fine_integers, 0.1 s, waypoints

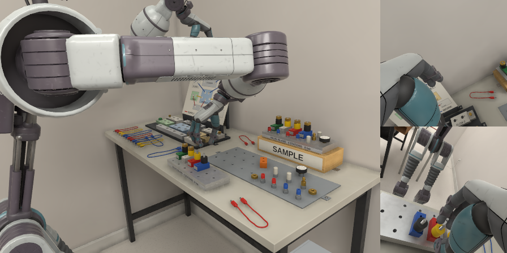R 584 -31 976, -5 4 -100, -94 34 6, 28, tips 21 34 153, 34 82 155, 9 82 154. L 753 159 1325, 0 0 -100, -100 0 0, 119, tips 22 14 152, 30 -130 154, 6 -130 154. Camera -126 -869 1372, 58 76 -29, 78 -62 -7
58367,-3064,97635,17867,-25578,-989,2760,2120,3386,15307,3388,8174,15464,907,8197,15435,75278,15877,132508,-22161,22244,-53,11900,2155,1362,15192,2991,-12962,15359,582,-13014,15447

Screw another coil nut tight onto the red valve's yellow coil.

60232,-8732,97696,26662,-15771,-398,2861,2137,3363,15315,3385,8291,15465,907,8244,15425,75163,15869,132550,-22086,22160,-188,11900,2155,1362,15192,2991,-12962,15359,582,-13014,15447
